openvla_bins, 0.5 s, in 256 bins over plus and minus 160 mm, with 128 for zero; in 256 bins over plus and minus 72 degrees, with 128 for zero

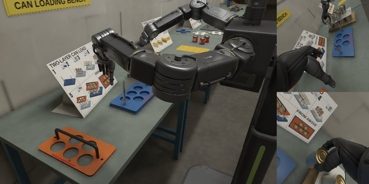R -14 -208 1248, 2 88 48, -90 -20 39, 47, tips 13 10 105, 20 69 105, 5 70 105, -8 34 48, -18 34 44. L -114 -59 819, 1 87 49, 20 47 -86, 81, tips 13 10 103, 18 -89 104, 3 -90 105, -11 -90 102, -24 -88 86. Base. Camera 587, -1 -87 -49

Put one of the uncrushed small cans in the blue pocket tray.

134 194 81 128 157 144 102 128 128 128 128 128 128 128 128 128 127 129 127 128 129 127 128 128 128 128 128 128 255 128 128 128 128 128 128 128 128 128 128 128 128 128 128 128 128 128 128
